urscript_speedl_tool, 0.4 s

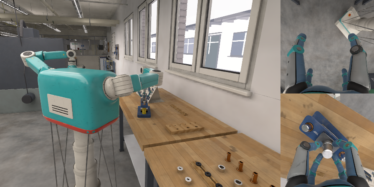R 39 374 1321, -2 100 -3, 6 4 100, 37, tips 0 -25 123, 26 0 123, 0 25 123, -25 0 122. L -555 252 1342, 0 100 0, 87 0 -49, 126, tips 0 73 123, 73 0 123, 0 -73 123, -73 0 123. Base. Camera 529, 0 26 97, 100 -1 0

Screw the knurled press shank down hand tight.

speedl(in_tool([0.001, 0.002, 0.001, -0.01, 0.02, -0.16]), a=5) # right
rq_move(183) # right
set_thumb([0.000, 0.007, 0.001]) # right
set_index([-0.007, 0.000, 0.000]) # right
set_middle([0.000, -0.006, 0.001]) # right
set_ring([0.003, 0.000, 0.001]) # right
speedl(in_tool([0.000, 0.000, 0.000, 0.00, 0.00, 0.00]), a=5) # left
rq_move(0) # left
set_thumb([0.000, 0.000, 0.000]) # left
set_index([0.000, 0.000, 0.000]) # left
set_middle([0.000, 0.000, 0.000]) # left
set_ring([0.000, 0.000, 0.000]) # left
set_base([0.000, 0.000, 0.000])
